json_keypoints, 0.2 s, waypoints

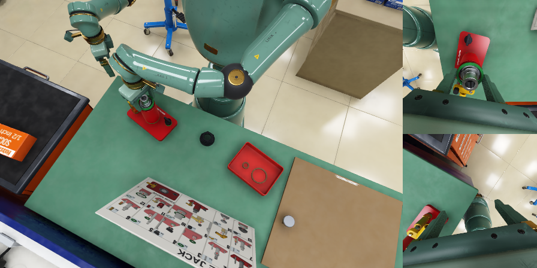R 390 -310 132, 0 0 -100, -60 -80 0, 110. L 447 -70 152, 0 0 -100, 100 -5 0, 59. Base. Camera 660 321 853, -30 -21 -93, -58 81 1
{"right": {"points": [389.9, -310.3, 252.0, 428.9, -258.6, 131.8, 350.6, -362.4, 132.1]}, "left": {"points": [447.2, -69.8, 272.5, 486.3, -71.9, 152.5, 407.9, -67.7, 152.5]}, "base": [0.0, 0.0, 0.000]}

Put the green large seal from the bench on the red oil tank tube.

{"right": {"points": [390.1, -310.2, 251.9, 429.0, -258.5, 131.8, 350.7, -362.3, 132.1]}, "left": {"points": [447.9, -67.6, 270.2, 484.1, -69.6, 150.2, 411.6, -65.7, 150.2]}}
